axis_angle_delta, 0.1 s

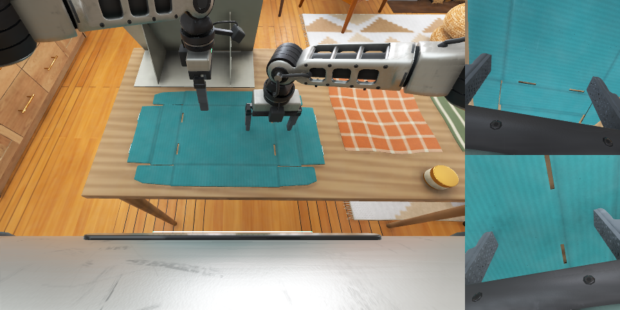R 445 -105 37, 0 0 -100, 1 -100 0, 110. L 500 71 123, -9 0 -100, -100 0 9, 110. Base. Head 0 63. Camera 103 0 522, 45 0 -89, 0 -100 0

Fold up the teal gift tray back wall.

right position: 0.0 0.0 -0.4
left position: 0.0 0.0 0.0
base: 0.0 0.0 0.0
head: 0.1 -0.1
